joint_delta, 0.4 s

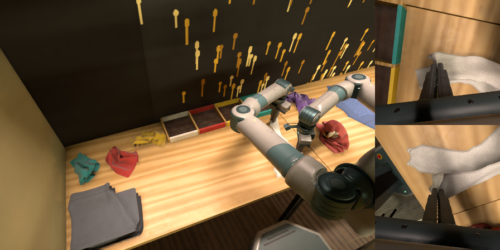R joints 82 19 -96 125 85 -93 52, 398 -49 113, -8 -11 -99, 82 -57 0, 3. L joints 81 9 -89 81 81 -80 0, 644 -71 114, 4 -13 -99, -95 -31 0, 4. Torso joints 740. Base. Camera -63 739 1097, 64 -24 -73, -37 -93 -1

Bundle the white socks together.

R479475485473474508501499 L482520493508486515490499 B500500500
